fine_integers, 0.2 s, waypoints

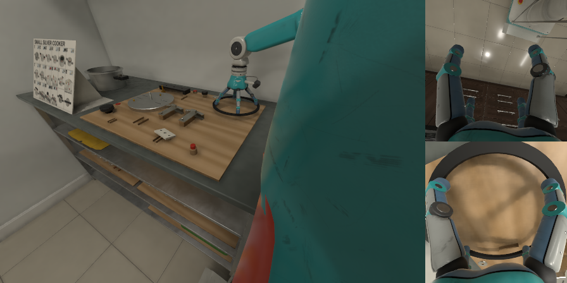R 331 -648 35, -1 0 -100, 88 47 -1, 126, tips 0 -88 113, 87 0 114, 0 87 115, -87 0 115. L 300 297 160, 0 0 -100, -50 -87 0, 126, tips 0 73 123, 73 0 123, 0 -73 123, -73 0 123. Base. Head -60 38. Camera 119 -75 296, 39 -68 -62, -87 -50 0
33133,-64815,3482,-16173,-26869,112,12610,0,-8754,11298,8676,0,11393,0,8654,11464,-8675,0,11454,30014,29740,16015,-30325,8112,11,12610,0,7271,12312,7278,0,12309,0,-7279,12308,-7277,0,12310,0,0,0,-10463,6624

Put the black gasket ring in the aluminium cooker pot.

33112,-64894,5502,-16163,-26866,126,12610,0,-9627,10645,9077,0,11120,0,9469,10867,-9275,0,11043,29982,29758,16021,-30327,8113,14,12610,0,7274,12311,7281,0,12308,0,-7281,12308,-7279,0,12308,-20,0,-3,-10435,6627
